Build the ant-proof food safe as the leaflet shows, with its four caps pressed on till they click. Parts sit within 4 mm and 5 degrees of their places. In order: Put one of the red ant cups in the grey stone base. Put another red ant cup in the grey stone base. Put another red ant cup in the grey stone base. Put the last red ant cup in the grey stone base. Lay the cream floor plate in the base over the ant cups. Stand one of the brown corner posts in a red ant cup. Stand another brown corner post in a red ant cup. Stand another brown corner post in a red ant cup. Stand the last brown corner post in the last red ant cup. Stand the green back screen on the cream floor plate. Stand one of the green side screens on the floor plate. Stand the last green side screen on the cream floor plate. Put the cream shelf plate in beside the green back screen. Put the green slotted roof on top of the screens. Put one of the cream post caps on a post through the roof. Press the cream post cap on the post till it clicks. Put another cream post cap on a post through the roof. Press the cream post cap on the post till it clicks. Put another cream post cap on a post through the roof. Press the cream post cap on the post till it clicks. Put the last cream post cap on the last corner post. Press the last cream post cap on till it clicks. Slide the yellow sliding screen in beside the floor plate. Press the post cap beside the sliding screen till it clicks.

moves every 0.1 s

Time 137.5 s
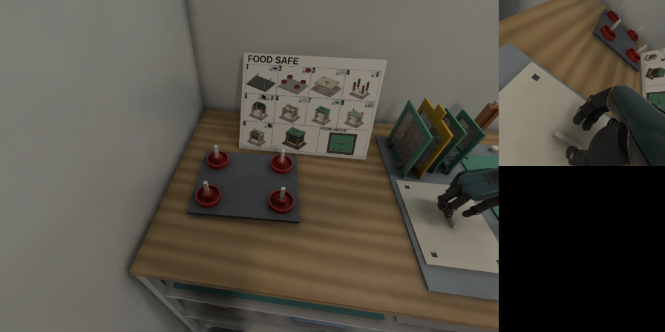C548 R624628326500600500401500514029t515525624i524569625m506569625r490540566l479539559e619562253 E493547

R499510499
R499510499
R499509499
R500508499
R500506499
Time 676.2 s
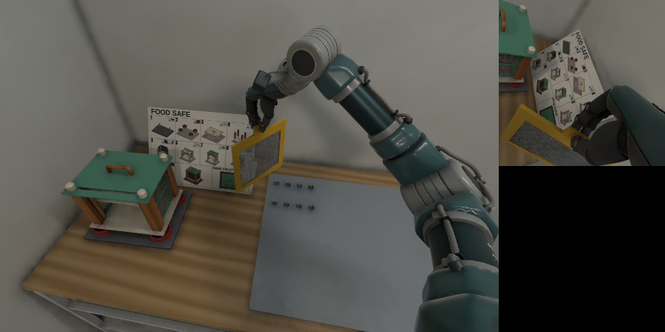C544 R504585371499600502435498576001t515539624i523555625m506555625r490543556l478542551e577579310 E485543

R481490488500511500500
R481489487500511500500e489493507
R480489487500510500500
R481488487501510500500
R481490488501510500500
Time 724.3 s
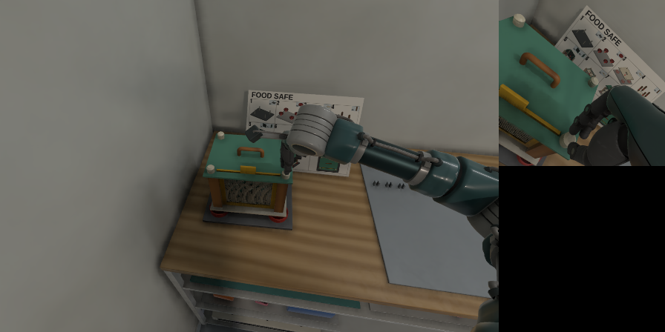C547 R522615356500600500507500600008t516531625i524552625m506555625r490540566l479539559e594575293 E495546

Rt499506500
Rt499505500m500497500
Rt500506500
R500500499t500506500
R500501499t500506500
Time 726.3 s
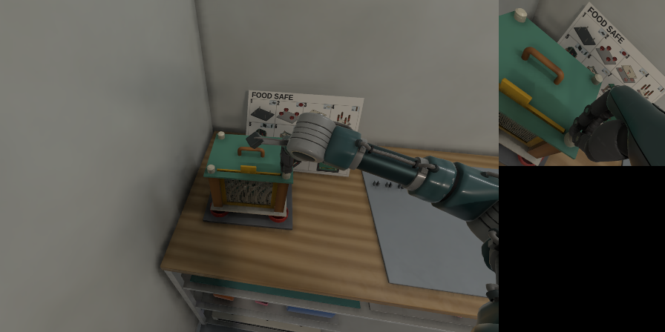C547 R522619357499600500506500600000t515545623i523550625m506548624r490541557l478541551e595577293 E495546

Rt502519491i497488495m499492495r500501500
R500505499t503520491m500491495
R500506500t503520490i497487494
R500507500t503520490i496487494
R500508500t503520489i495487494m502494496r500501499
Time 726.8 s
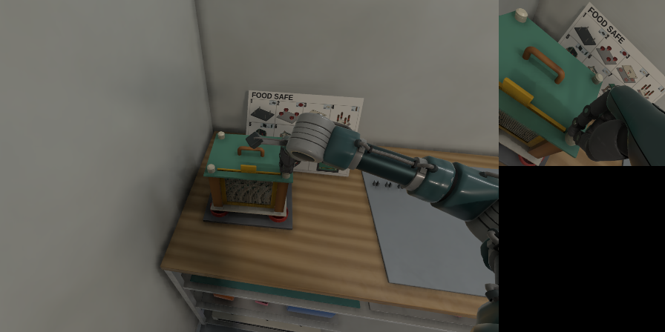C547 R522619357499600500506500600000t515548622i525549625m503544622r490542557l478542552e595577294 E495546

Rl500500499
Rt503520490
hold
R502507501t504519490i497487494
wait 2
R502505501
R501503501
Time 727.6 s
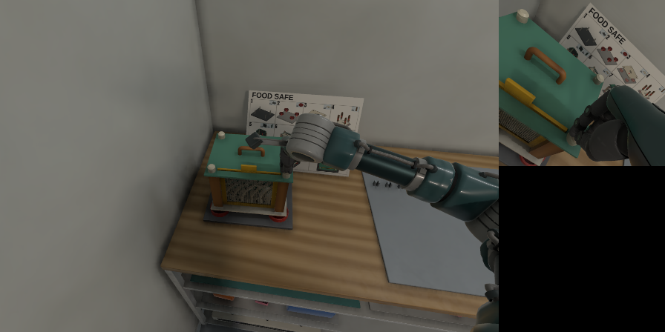C547 R522619357499600500506500600000t514549621i523550625m503544622r490543556l478542551e595577294 E495546

R501501501
R501498500
R501496500500500499500
R499495499
Rt503509495i499494497m502500499r500499502l500499501
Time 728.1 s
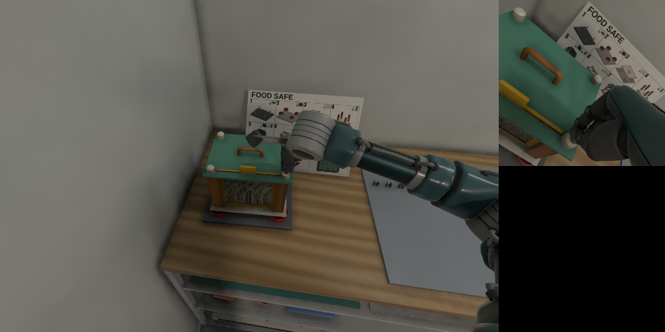C547 R522618356500600500506500600000t514549621i522551625m503544622r490543556l478542551e594577293 E495546

Rt502489501i501509500m502513502r500496504l501499503
Rt501475503i502516501m502523503r500498508l501498507
Rt500474504i502517500m500519503r500499507l501499504
Ri500512500m501516502
Rr500500502l500500502
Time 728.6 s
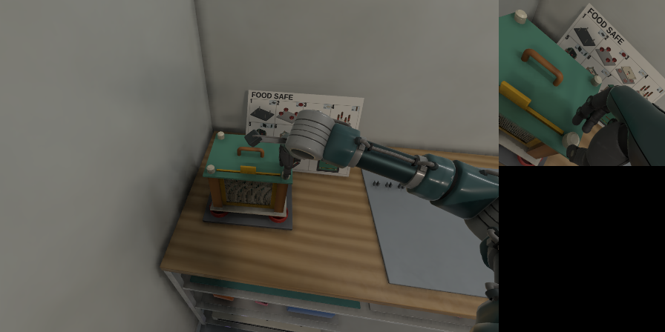C547 R522618356500600500506500600028t515525625i525569626m505567625r490540565l479540556e594577293 E495546

hold
Rr500500501
Rl500500501
hold
hold
Rl500499501
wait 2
R500501498
R501503497
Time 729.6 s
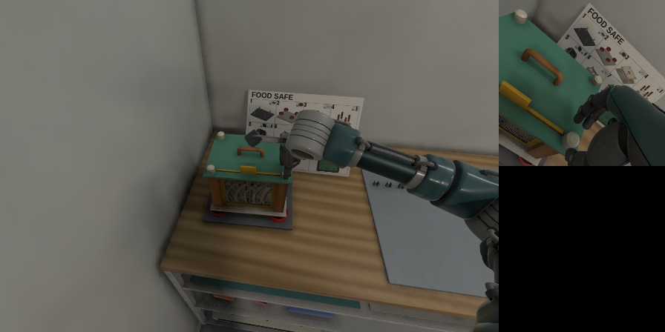C547 R522618356500600500506500600033t515522625i524571626m506571625r490540566l478539560e594577293 E495546

R501505497e503498497
R500506498
R499506499
R499507499
R499504499
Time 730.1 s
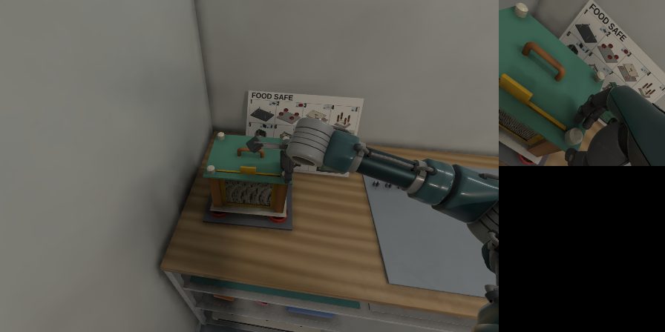C547 R522622356500600500506500600033t515522625i524571626m506571625r490540566l478539560e595577292 E495546

R499502499
hold
hold
hold
Rt500506500i500494500m500495500
hold
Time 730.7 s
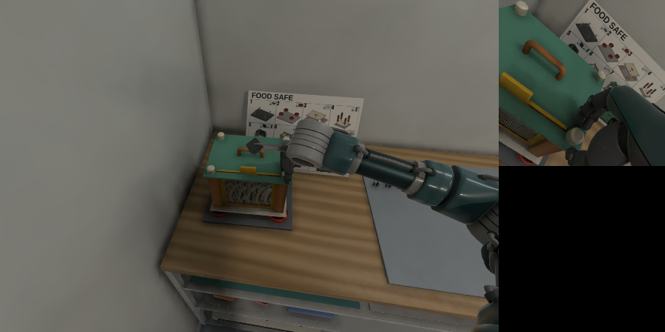C547 R522622356500600500506500600031t516523625i524569626m506570625r490540566l478539560e595578292 E495546

Rt499506500i500494500m500495500
Rt499506500i500494500m500495500
Rt500505500i500494500m500495500
Rt500506500i500496500m500495500
Rt500501499i500499499m500495500
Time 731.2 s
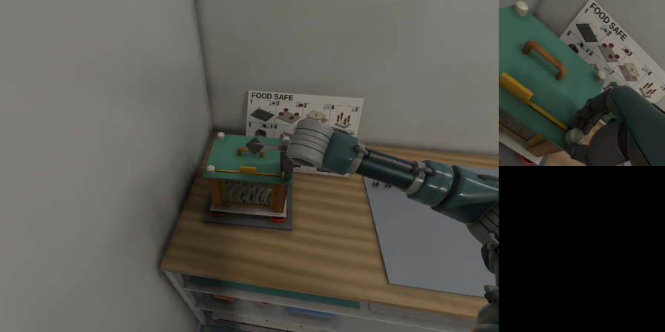C547 R522622356500600500506500600016t515530625i524562626m506561626r490540566l478539560e595578292 E495546

Rt500504499i499496499m500499500
Rt501506498i499495499m500499499r500500499l501501499
Rr500500498l501501498
Rr500500497
Rl500500498
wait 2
R499499499
R499497499
R499496499
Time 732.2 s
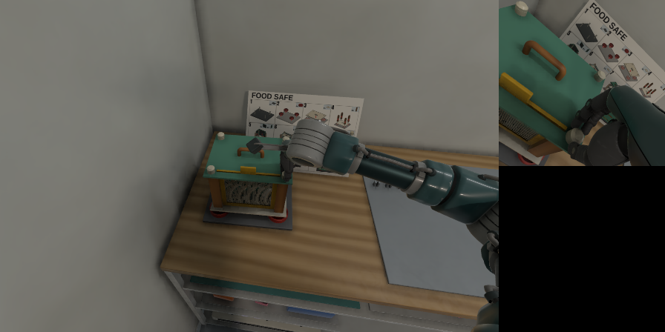C547 R522622356500600500506500600016t515531625i524562626m506562625r490540563l479539557e595578292 E495546

R499495498
hold
hold
hold
R499500499t500502500
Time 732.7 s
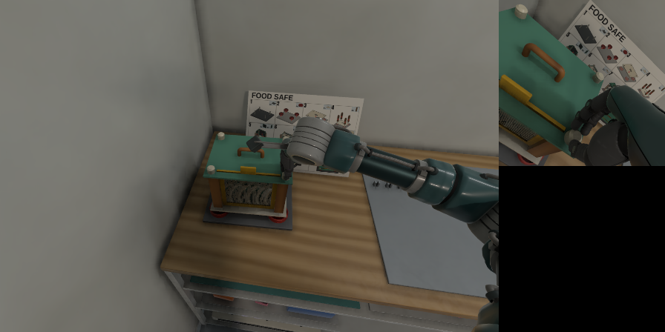C547 R522621356500600500506500600012t515534624i524560626m506561625r490540563l479539557e595577292 E495546

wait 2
Rt500501500i500499500
Ri500501500
Rt500499500i500501500m500501500
Rt500498500i500502500m500502500
Rt500497500i500503500m500503500
Rt500496500i500503500m500504500
Rt500490499i500510499m500509500r500500501l500500501
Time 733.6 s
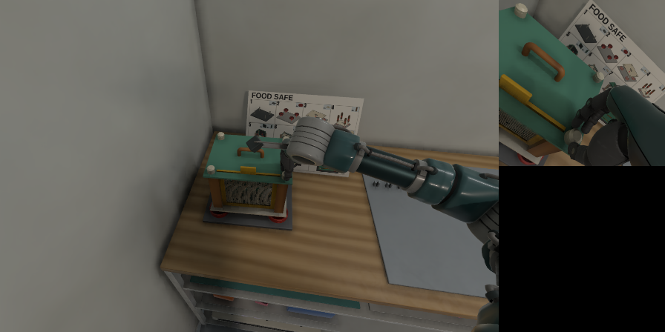C547 R522621356500600500506500600019t515530624i524564626m506565625r490540563l479539557e595577292 E495546

Rt500491500r500500502l500500502
hold
Ri500502500r500500502
Rl500500501
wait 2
R499498499
R499497499
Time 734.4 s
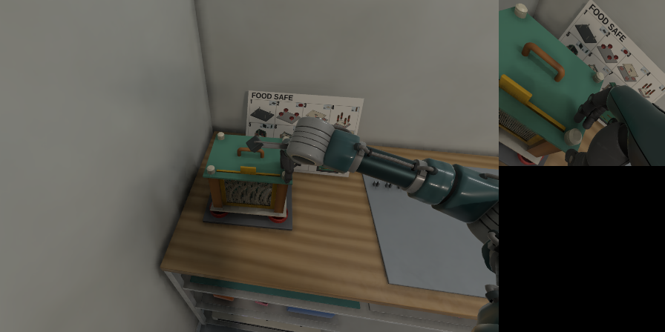C547 R522621356500600500506500600035t515521624i524572625m506571625r490540566l478539559e595577292 E495546

R498495499
R498495498
hold
hold
hold
R500494499t500506500i500495500m500495500
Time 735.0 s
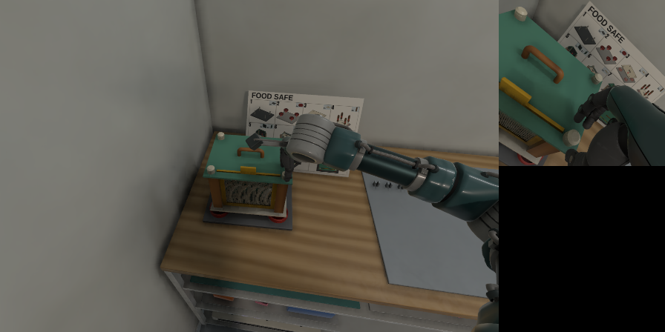C547 R522619356500600500506500600035t515521624i524572625m506571625r490540566l478539559e595577292 E495546

R500488500t500503500i500499500m501500500
R500483500t500507499i499498500m500498500r500500499l500500499
R500482500t500498500i500502500m500502500r500500501l501500500
R499481499t500497500
R499482498t500495500i500502500m500503500r500500501l500500501
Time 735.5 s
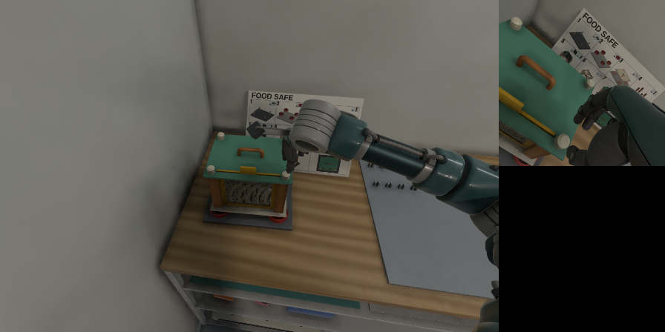C547 R523612356500600500506500600031t515525624i524571625m506570625r490540566l479539559e595574293 E495546

R504487492500499500500t500494500i500504500m500505500
R512491486500498500500t500497500i500502500m500502500
R521493479500497500500t500493500i500507500m500506500
R526492475500497500500t500497500i500502500m500502500
R527492473500496500500t500493500i500507500m500507500
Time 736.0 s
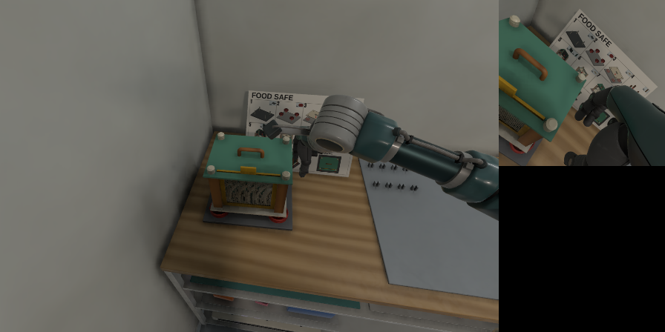C547 R529607350500600500503500600043t515518624i524576625m506576625r490540566l478539560e603571285 E495546

R525493473500496500500t500498500i500502500m500502500
R526494473500496500500t500493500i500507500m500507500
R526493474500496500500t500498500i500502500m500502500
R527493474499496500500t500493500i500506500m500506500
R527493474499496500500t500498500i500502500m500502500
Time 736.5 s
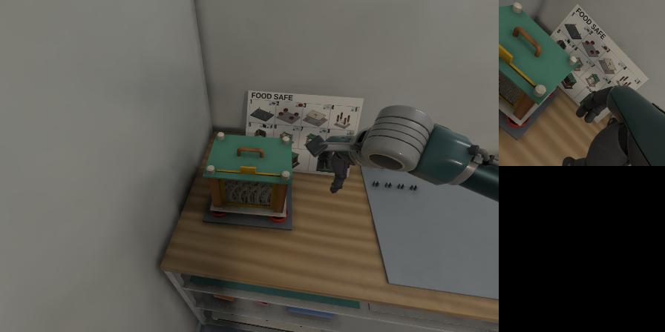C547 R543604337500600500496500600056t515512624i524582625m506582625r490540566l478539560e615565266 E495546

R526494475500496500500t500493500i500507500m500507500
R524494475500497500500t500498500i500502500m500502500
R519495478500497500500t500493500i500506500m500506500
R515496482t500498500i500502500m500502500
R510497488500498500500t500493500i500507500m500507500
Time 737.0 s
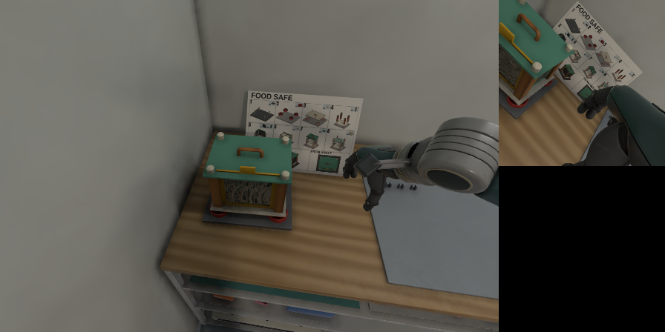C547 R555601325500600500490499600071t515504624i524590625m506590625r490540566l478539560e620558246 E495546

R507498493t500489500i500511500m500511500
Rt501485499i500514499m500515500
R500500498
Ri500504499
hold
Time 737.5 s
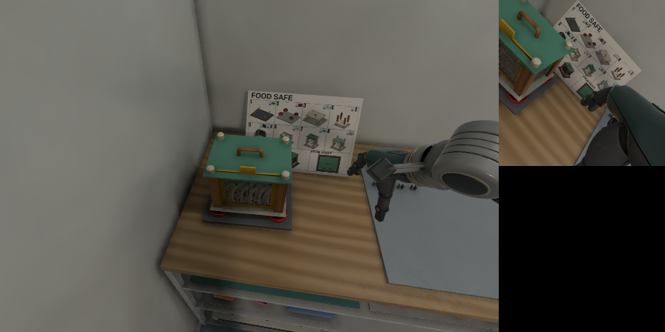C547 R558601324500600500489500599096t515488623i524605624m507606625r490540566l478539560e621556242 E495546

Rt500499500i500501500
hold
hold
hold
hold
hold
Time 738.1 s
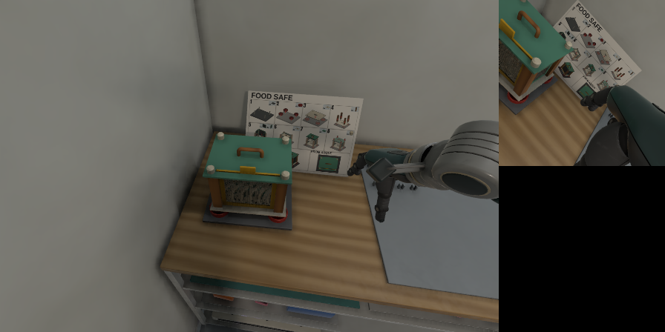C547 R558601324500600500489500599096t515488623i524605625m507606625r490540566l478539560e621556242 E495546

hold
hold
hold
hold
hold
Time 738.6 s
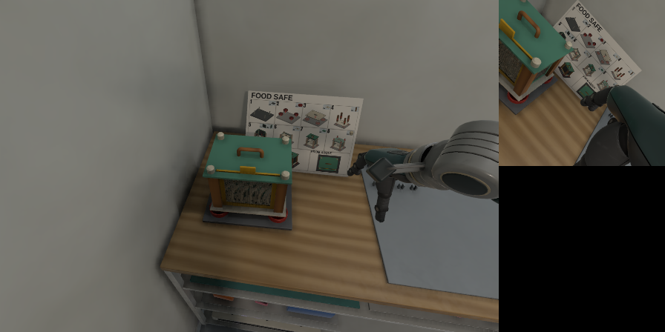C547 R558601324500600500489500599096t515488623i524605625m507606625r490540566l478539560e621556242 E495546

done
